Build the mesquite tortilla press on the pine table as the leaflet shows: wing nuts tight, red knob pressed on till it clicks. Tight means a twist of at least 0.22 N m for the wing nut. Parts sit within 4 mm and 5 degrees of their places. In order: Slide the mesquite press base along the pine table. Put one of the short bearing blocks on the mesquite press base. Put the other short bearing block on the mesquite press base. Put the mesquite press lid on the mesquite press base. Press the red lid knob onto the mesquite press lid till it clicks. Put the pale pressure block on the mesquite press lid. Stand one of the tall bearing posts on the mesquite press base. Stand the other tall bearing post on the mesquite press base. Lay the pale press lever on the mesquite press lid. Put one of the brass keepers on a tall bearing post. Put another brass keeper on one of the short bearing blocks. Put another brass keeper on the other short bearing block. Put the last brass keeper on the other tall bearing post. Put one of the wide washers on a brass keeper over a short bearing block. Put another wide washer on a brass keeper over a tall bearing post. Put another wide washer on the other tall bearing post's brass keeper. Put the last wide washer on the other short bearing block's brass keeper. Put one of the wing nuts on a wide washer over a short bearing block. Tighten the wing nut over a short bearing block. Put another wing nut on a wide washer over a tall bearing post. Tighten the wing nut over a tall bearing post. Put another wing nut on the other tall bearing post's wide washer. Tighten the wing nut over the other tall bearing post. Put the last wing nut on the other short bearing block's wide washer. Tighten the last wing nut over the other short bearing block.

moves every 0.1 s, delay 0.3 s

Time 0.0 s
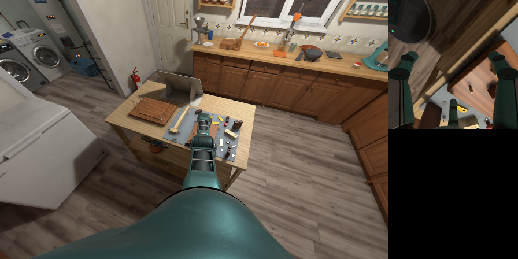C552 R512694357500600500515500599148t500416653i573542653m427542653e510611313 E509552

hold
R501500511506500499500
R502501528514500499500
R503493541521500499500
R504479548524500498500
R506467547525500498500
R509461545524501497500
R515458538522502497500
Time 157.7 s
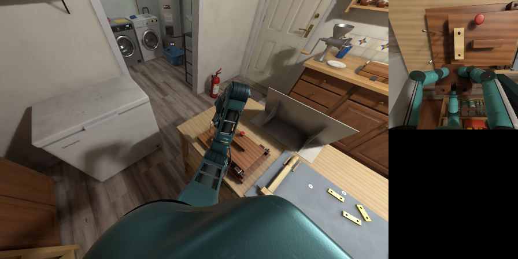C551 R526622363501600505518505402026t500480651i518510651m479512652e516616304 E458551

Ri494503498m511490494
Rt499503499i494503499m511490494
Rt499503499i495503499m511490494
Rt499503499i495503499m511490494
Rt499503499i494503499m511490494
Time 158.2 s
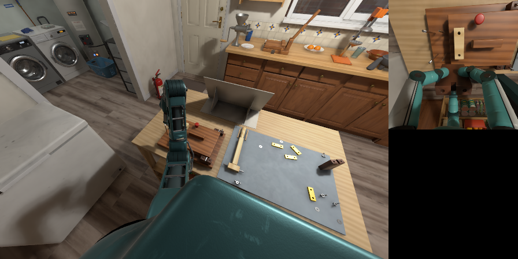C551 R475622362499600505553505416026t500481651i517510651m479512652e487616303 E436551

Rt499503499i494503499m511490494
R498499501t499503499i494503499m511490494
R489496507498499500500i494503498m511490494
R480494512496497499500i494503498m511490494
R475494515495497499500t499503498i494503498m511490494
R477496513496497499500t499503498i495503499m511490494
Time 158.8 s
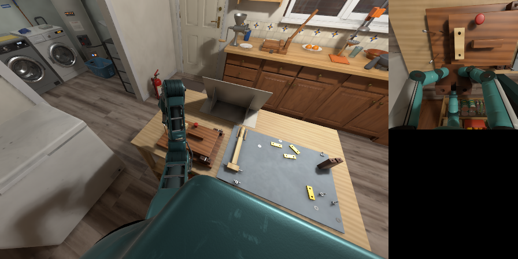C551 R473622363499600505554504416026t500480651i518510651m479512652e487616303 E436551

R486498508i495503499m511490494
Rt499503499i495503499m511490494
R500499499500500500500t499503499i495503499m511490494
Rt499503499i495503499m511490494
Rt499503499i495503499m511490494
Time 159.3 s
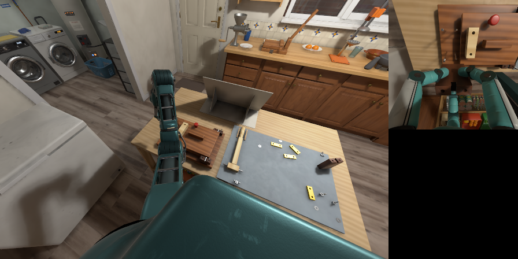C551 R464620368501600498557498418026t500480651i518510651m479512652e481608308 E436551

R500501502t499503499i495503499m511490494
R499505507500501501500t499503499i495503499m511490494
R498508511t499503499i495503499m511490494
R498509508t499503499i495503499m511490494
R499509503t499503499i495503499m511490494
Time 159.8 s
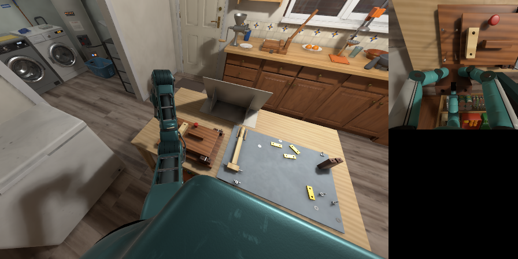C551 R464620369501600498557498418026t500480651i518510651m479512652e481608308 E436551

R499509500t499503499i495503499m511490494
R500507500t499503499i495503499m511490494
R500504500t499503499i495503499m511490494
Rt499503499i495503499m511490494
Rt499503499i495503499m511490494
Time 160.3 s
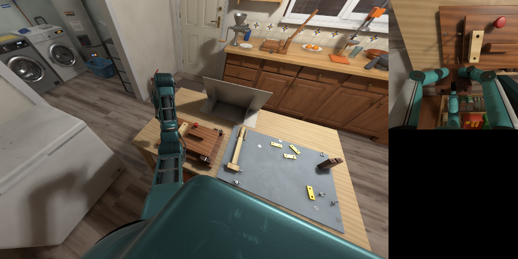C551 R463625372500600498557498418026t500480651i518510651m479512652e481608308 E436551

Rt499503499i495503499m511490494
R500502499t499503499i495503499m511490494
R500512499t499503499i495503499m511490494
R500523499t499503499i495503499m511490494
R500529500t499503499i495503499m511490494
R500529500i495503499m511490494
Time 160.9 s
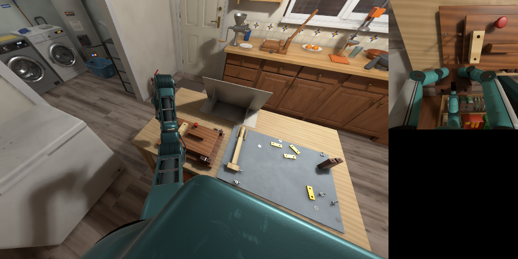C551 R463626372500600498557498418026t500480651i518510651m479512652e481609307 E436551

R500529499i495503499m511490494
R500529499i495503499m511490494
R500528499t499504498i495503499m511490494
R499526500t499504498i495503499m511490494
R499521500i495503499m511490494
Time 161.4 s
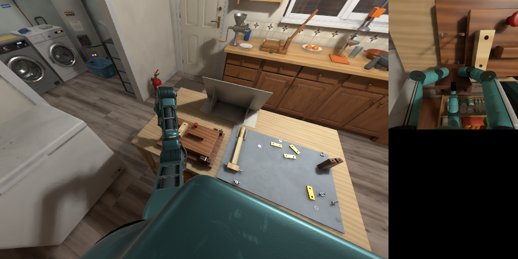C551 R463640371500600498557498418026t500480651i518510651m479512652e482616303 E436551

R500513500t499503499i495503499m511490494
R500506499t499503499i495503499m511490494
Rt499503499i495503499m511490494
Rt499503499i495503499m511490494
Rt499503499i495503499m511490494
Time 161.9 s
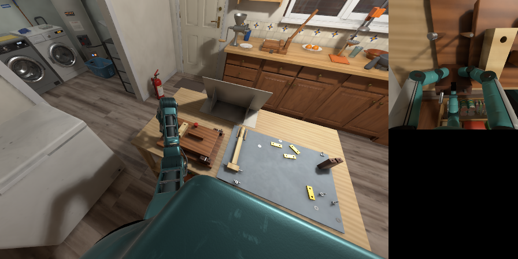C551 R463652371500600498557498418026t500481651i518510651m479512652e482621299 E436551

R500500500t500502499i496502499m508493496
Rt500501500i499501500m502498499
Rt500499500i501500500m499500500
Rt500498500i501501500m499501500
Rt500498500i502501500m499501500
Rt500497500i503502500m499501500
Rt500492501i507504501m495503500
Rt500492501i508504501
Rt500494501i505503501m497502500
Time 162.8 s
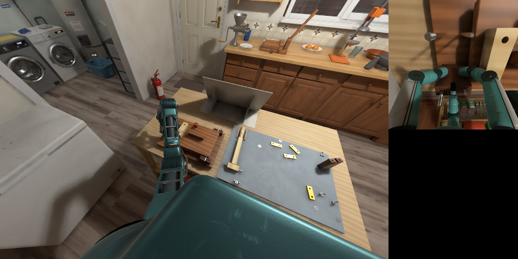C551 R463652371500600498557498418030t500478651i519511651m477513652e482621298 E436551

Rt500497500
Ri501501501
Rt500499500
R500498500
R500492500
R500483500
R500472500
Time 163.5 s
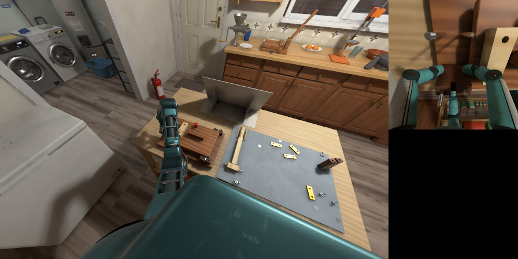C551 R463652371500600498557498418046t500469652i527516652m473516652e482621298 E436551

R500463500
R500458500
R500460500
R500475500
hold
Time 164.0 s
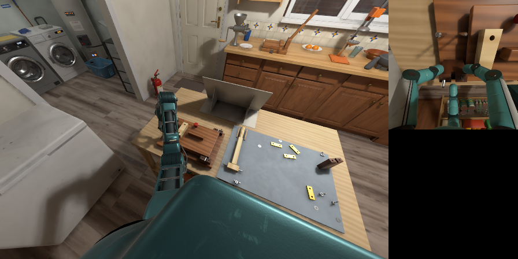C551 R463642371500600498557499418046t500469652i527516653m473516652e482617302 E436551

hold
hold
B498500500
B492500500
B483500501
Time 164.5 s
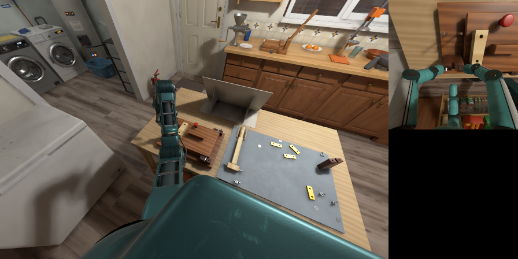C551 R463631371500600498557498418046t500469652i527516653m473516652e481612306 E436551

B474500502
B466500502
B458500503
B451500503
B444500504
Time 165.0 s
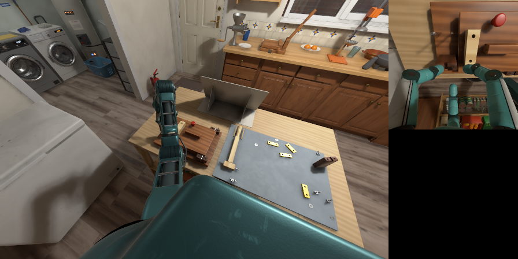C551 R463631371500600498557498418046t500469652i527516653m473516652e480612306 E436551

B439500504
B434500504
B430500504
B427500505
B426499505
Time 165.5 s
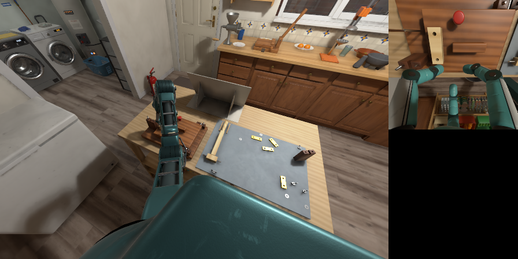C551 R463631371500600498557498418046t500469652i527516653m473516652e478612307 E436551

B426499505
B426500503
B428500502
B431500504
B434500505
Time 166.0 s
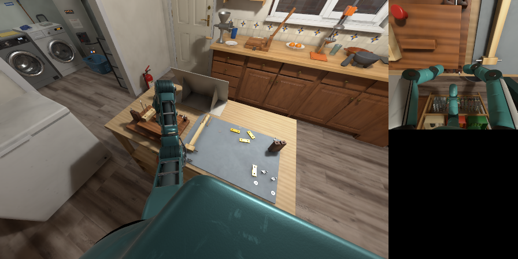C551 R463631371500600498557498418046t500469652i527516653m473516652e478612307 E436551

B439500504
B445500504
B451500503
B458500502
B466500502
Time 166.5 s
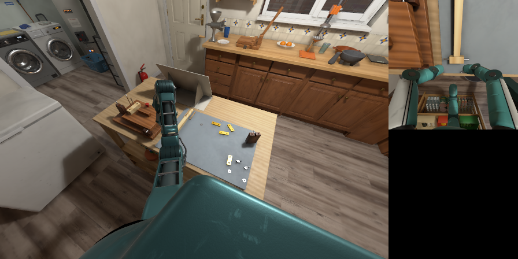C551 R463631371500600498557499418046t500469652i527516653m473516652e478612307 E436551

B474500502
B482500501
B491500501
hold
hold
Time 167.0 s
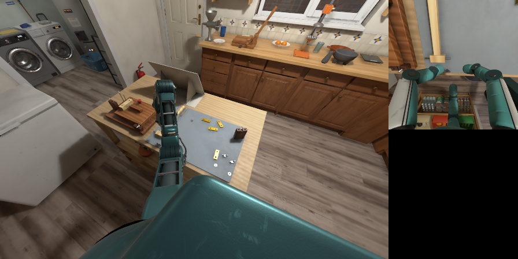C551 R463631371500600498557499418046t500469652i527516653m473516652e479612306 E436551

hold
hold
hold
R517500503500503500500
R535500507500506500500
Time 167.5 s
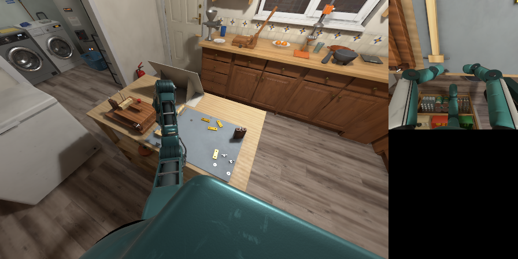C551 R463631371500600498557498418046t500469652i527516653m473516652e481612305 E436551

R552500510500508500500
R560501511501509500500
R565501509501510500500
R565501507500510500500
R564501505500510499500
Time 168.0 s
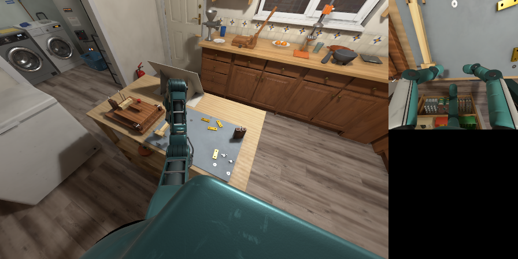C551 R479631374500600498550498413046t500469652i527516653m473516652e488612306 E436551

R564502504501510499500
R564502502501510499500
R564502499500510500500
R564502497501509500500
R564503496501509499500
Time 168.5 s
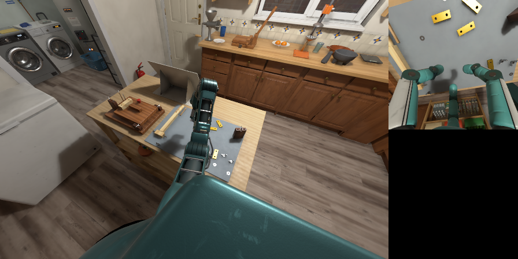C551 R512632378500600499533499406046t500469652i527516653m473516652e505609307 E436551

R564505494501509499500
R563505492501509499500
R564507489500509500500
R562508488500509500500
R552512488501508499500
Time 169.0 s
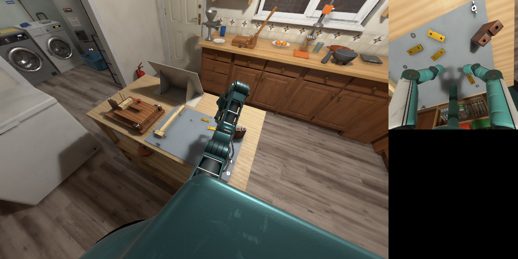C551 R545634376499600499517500401046t500469652i527516653m473516652e522604305 E436551

R537514490501506499500
R519509494
R506503498
hold
hold
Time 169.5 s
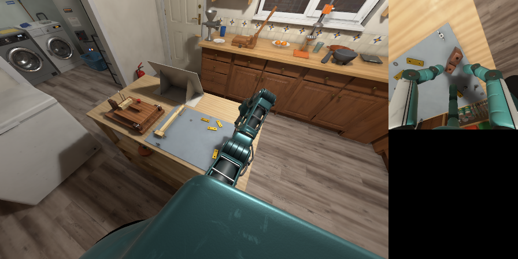C551 R571639371499600500503500400046t500469652i527516653m473516652e535598301 E436551

R499512500
R500524500
R500529500
R500526500
R500525500
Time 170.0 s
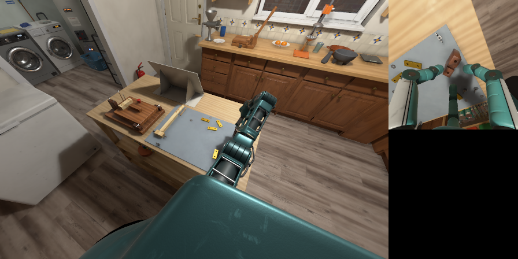C551 R572643370500600500503500400046t500469652i527516653m473516652e536598300 E436551

R500522500
R499516500
R499509500
R500504500
hold
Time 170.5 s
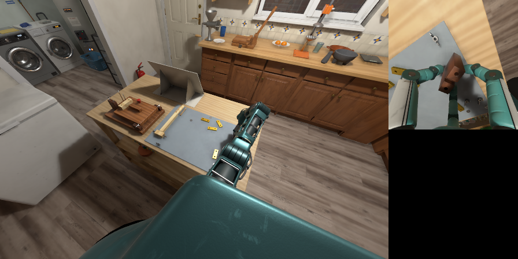C551 R572656370500600500503500400046t500469652i527516653m473516652e535601299 E436551

hold
hold
Rt500505500i495497500m504498500
Rt500511500i491495500m509495500
Rt500502500i497498499m503498500
Rt500505498i492495497m508496497
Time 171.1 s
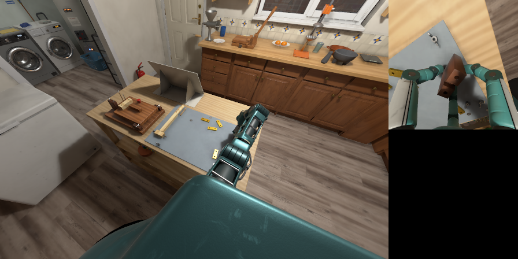C551 R572657371500600500504500400046t500469652i527516653m473516652e535602299 E436551

Rt500508496i489494495m510494495
Ri489494496m511494496
Rt500509497m507496498
Ri495497498m504497499
Ri496497498
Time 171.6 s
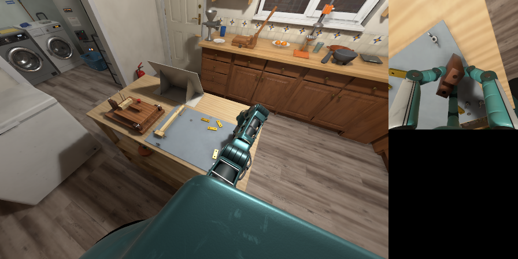C551 R572657371500600500504500400026t500476652i517510650m482510650e535602298 E436551

Rm503497499
hold
Ri497496498m503497498
R499498500i497496498m503496498
R499494500i497496498m503496498
R500486500i497496498m502496498
R501476500t500510496i497495498m502496498
R500464500i498495498m502495498
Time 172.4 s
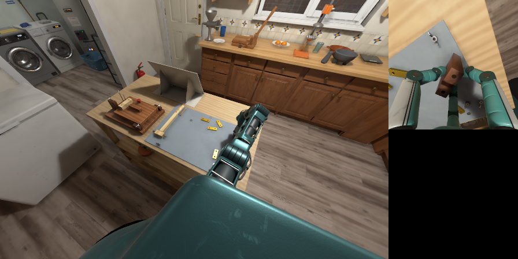C551 R572657371500600500504500400025t500475652i516509650m484509650e535602298 E436551

R500455499i498495499m502495499
R500452499i498495498m501495499
R500456499i498494498m501495499
R500468500i498494498m501495498
R500484501i498494498m501495498
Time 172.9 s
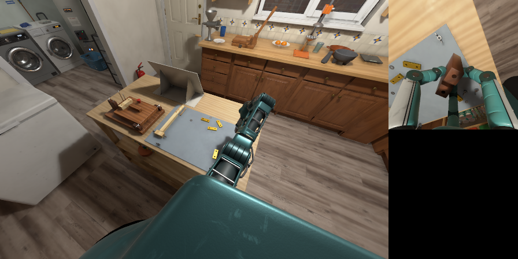C551 R572641370500600500504500400025t500475652i516509651m483510650e536599300 E436551

Ri499494499m501495499
R499500500i499494498m501495499
Ri499494498m501494499
Rt500511496i499494498m501494499
R501500499i499494499m500494499 B501500501
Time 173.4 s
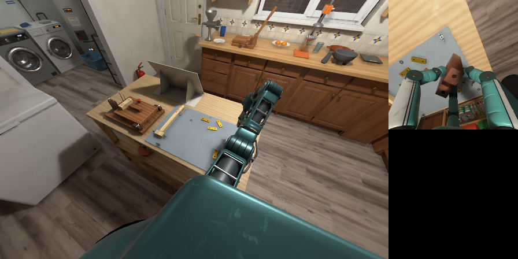C551 R572630371500600500503500400025t500475652i516509651m483510650e537594301 E436551

Rt500510496i499494499m500494499 B504500500
Ri499494499m500494499 B509500500
Ri499494498m500494499 B514500499
Ri499494498m500494499 B519500499
Ri499494499m500494499 B524500499
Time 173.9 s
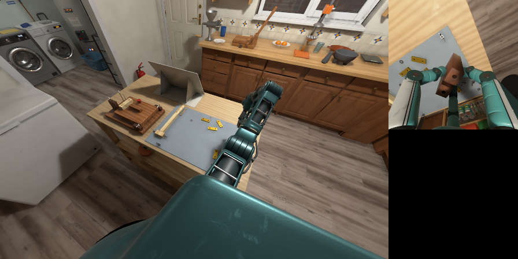C551 R572630370500600500504500400025t500476652i516509651m483510650e537594301 E436551

Ri499494499m500494499 B528500499
Ri499494499m500494499 B532500499
Ri499494498m500494499 B537500498
Ri499494498m500494499 B541500498
Ri499494498m500494499 B546500498
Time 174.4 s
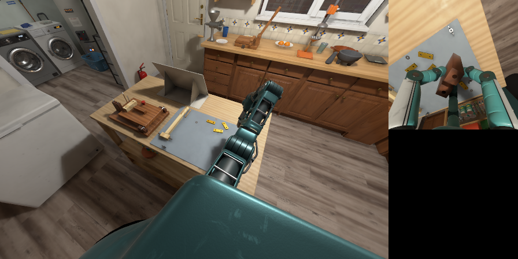C551 R572630370500600500504500400025t500476652i516509651m483510651e538594301 E436551

Ri499494499m500494499 B549500498
Ri499494499m500494499 B553500498
Ri499494499m500494499 B556500497
Ri499494499m500494499 B560500497
Ri499494499m500494499 B564500497
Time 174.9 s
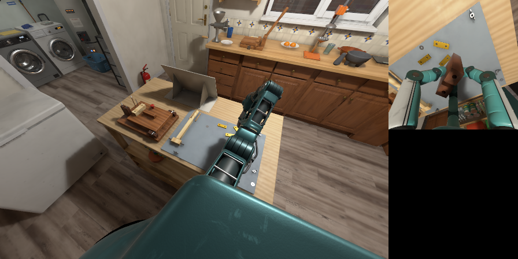C551 R572630370500600500504500400025t500476652i516509651m483510651e539594300 E436551

Ri499494498m500494499 B566500497
Ri499494498m500494499 B569500497
Ri499494498m500494499 B571500497
Ri499494499m500494499 B573500497
Ri499494499m500494499 B575500497
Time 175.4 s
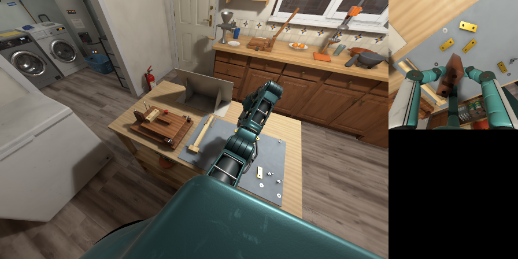C551 R572630370500600500504500400025t500476652i516509651m483510651e540594300 E436551

Ri499494499m500494499 B576500497
R499499500i499494498m500494499 B578500497
Ri499494498m500494499 B578499497
Ri499494498m500494499 B579499496
Ri500494499m500494499 B578500498
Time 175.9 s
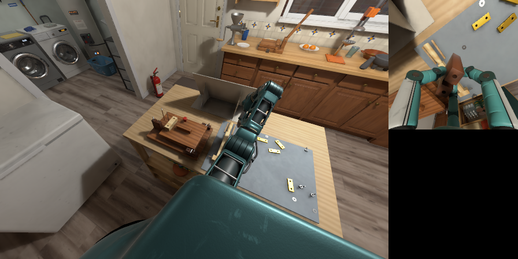C551 R572630370500600500504500400025t500476652i516509651m483510651e541594300 E436551

Ri500494499m500494499 B579500499
Ri500494499m500494499 B579500498
Ri499494499m500494499 B579500496
Ri499494499m500494499 B576500497
Ri499494499m500494499 B576499496
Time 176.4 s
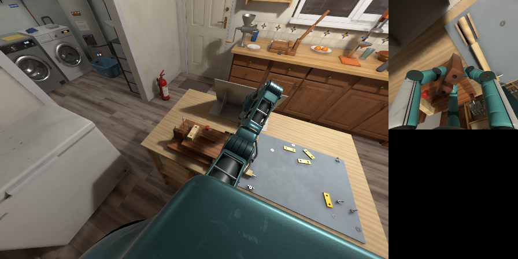C551 R572630370500600500504500400025t500476652i516509651m483510651e540594300 E436551

Ri499494498m500494499 B575499497
Ri499494498m500494499 B572500498
Ri499494498m500494499 B570500500
Ri499494499m500494499 B568500498
Ri500494499m500494499 B566500497
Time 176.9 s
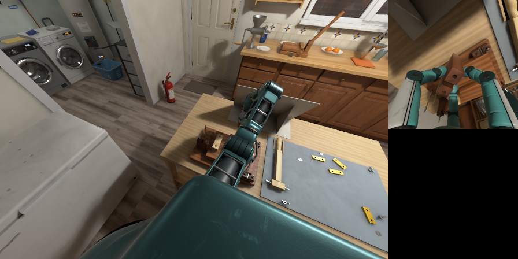C551 R572630370500600500503500400025t500476652i516509651m483510651e540594300 E436551

Ri499494499m500494499 B563500497
Ri499494498m500494499 B559500497
Ri499494498m500494499 B556500497
Ri499494498m500494499 B552500498
Ri500494499m500494499 B549500498
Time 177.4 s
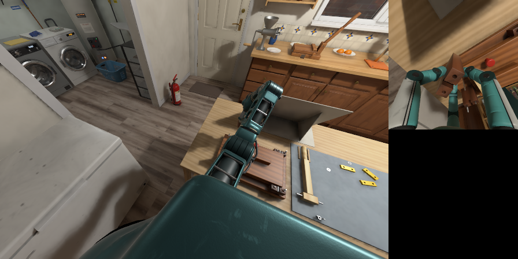C551 R572630370500600500504500400025t500476652i516509651m483510651e540594300 E436551

Ri500494499m500494499 B544500498
Ri500494499m500494499 B541500498
Ri499494499m500494499 B536500499
Ri499494499m500494499 B532500499
Ri499494499m500494499 B527500499
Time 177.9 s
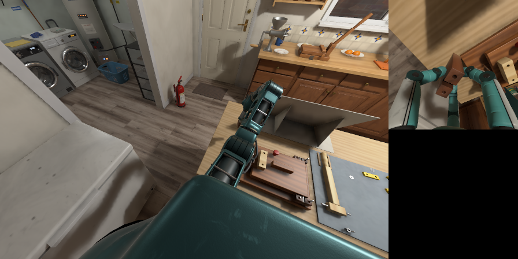C551 R572630370500600500504500400025t500476652i516509651m483510651e539594300 E436551

Ri499494498m500494499 B523500499
Ri499494498m500494499 B518500499
Ri499494498m500494499 B513500500
Ri500494499m500494499 B508500500
Ri500494499m500494499
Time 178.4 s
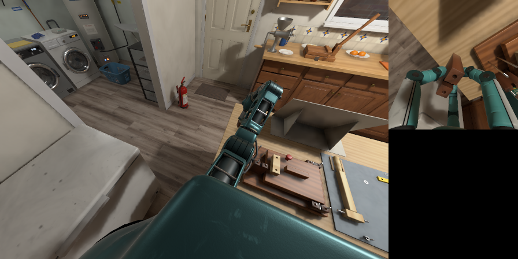C551 R572630370500600500504500400025t500476652i516509651m483510651e538594301 E436551

Ri500494499m500494499
Ri499494499m500494499
Ri499494499m500494499
Ri499494499m500494499
Ri499494498m500494499
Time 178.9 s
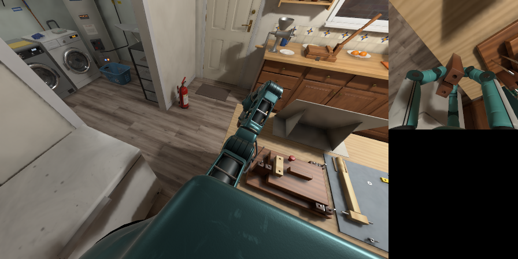C551 R572630370500600500504500400025t500476652i516509651m483510651e537594301 E436551

Ri499494498m500494499
Ri499494498m500494499
Ri499494499m500494499
Ri500494499m500494499
Ri499494499m500494499
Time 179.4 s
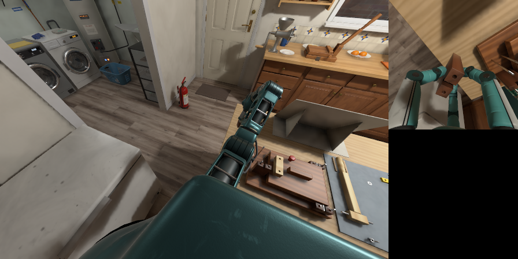C551 R572630370500600500504500400025t500476652i516509651m483510651e537594301 E436551

R503494495500501500500i499494498m500494499
R508485485500504500500i499494498m500494499
R516480471501508500500i499494499m500494499
R522482458501512500500i500494499m500494499
R526487449501514500500i499494499m500494499
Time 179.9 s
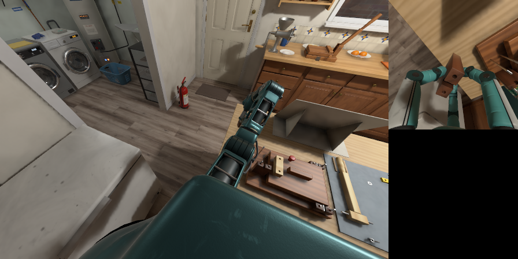C551 R573628369500600500502500400025t500476652i516509651m483510651e537594301 E436551

R525490445500515500500i499494498m500494499
R523493443500516500500i499494498m500494499
R521494443501517500500i499494499m500494499
R517496448501515500500i499494499m500494499
R513498456500513500500i499494499m500494499
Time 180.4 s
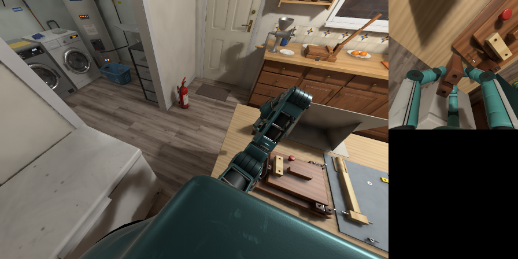C551 R584621346501600502480502402025t500476652i516509651m483510651e543603291 E436551

R508499471499509500500i499494498m500494499
R504499487i499494498m500494499
Ri499494498m500494499
Ri499494499m500494499
Ri500494499m500494499
